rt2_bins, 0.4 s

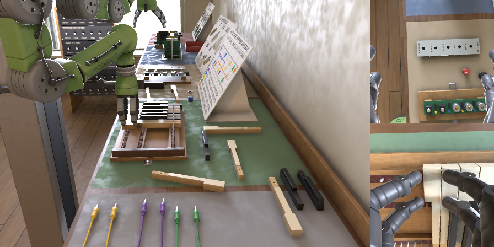R 188 -52 56, 0 1 -100, 10 100 1, 23, tips 18 -19 145, 18 20 146, -18 20 146, -18 -19 146. L 282 655 262, 9 52 -85, 99 -17 0, 126, tips 18 74 147, 18 -74 147, -18 -74 147, -18 74 147. Base. Camera 243 -1036 486, 12 90 -42, 99 -13 0

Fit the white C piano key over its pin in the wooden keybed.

0 155 132 160 128 127 150 177 128 123 129 128 134 128 128 133 128 128 122 128 128 128 128 128 128 128 0 128 128 128 128 128 128 128 128 128 128 128 128 128 128 128
